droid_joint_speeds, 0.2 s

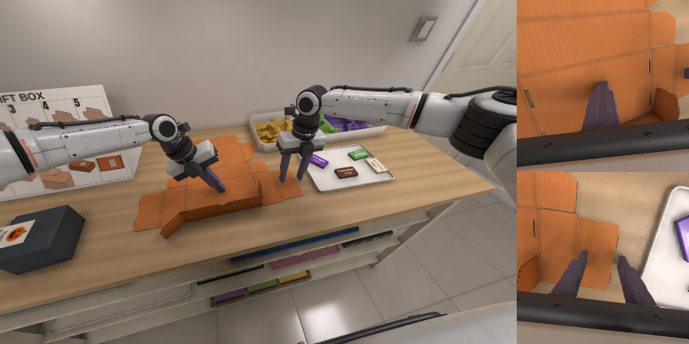R joints 91 37 -101 77 97 -77 37, 544 -216 873, -1 8 -100, 4 -100 -8, 52. L joints 92 19 -109 71 114 -56 45, 554 17 865, 3 -40 -92, 4 -92 40, 0. Torso joints 356. Base. Camera 146 -17 1328, 69 -15 -71, -22 -98 0

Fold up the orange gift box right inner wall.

[-0.09, -0.06, -0.01, -0.01, -0.05, 0.09, 0.05, 0.59, 0.00, 0.00, 0.00, 0.00, 0.00, 0.00, 0.00, 1.00, 0.000, 0.000, 0.000, 0.00]
